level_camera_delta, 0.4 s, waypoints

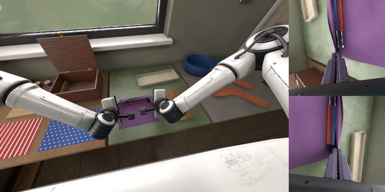R 40 461 353, -20 64 74, -3 -76 65, 2. L -145 458 305, -6 65 76, 19 75 -63, 2. Base. Head -10 52. Camera 495, 0 79 62, 100 0 0

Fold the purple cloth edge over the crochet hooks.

R500500499500500500502 L500501499500500500498 E500500
